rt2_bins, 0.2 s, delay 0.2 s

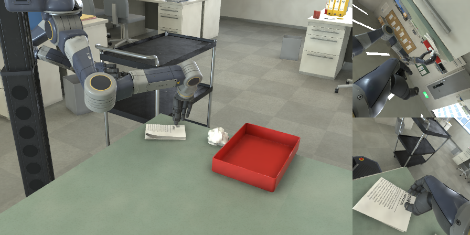R 455 -289 41, -13 -8 -99, 20 97 -10, 27, tips 15 26 124, 21 68 126, 3 69 127, -12 69 121, -27 70 109. L 293 -59 142, 99 -17 0, 17 98 -8, 26, tips 15 -19 124, 15 -75 125, 6 -44 74, -10 -40 66, -21 -39 59. Camera 175 -1432 629, 21 87 -44, 97 -22 3

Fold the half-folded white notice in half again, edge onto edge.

0 122 128 130 128 128 128 184 128 128 128 128 128 128 128 128 128 128 128 128 128 128 128 127 128 128 128 128 128 187 128 128 128 128 128 128 128 128 128 128 128 128 128 128 128
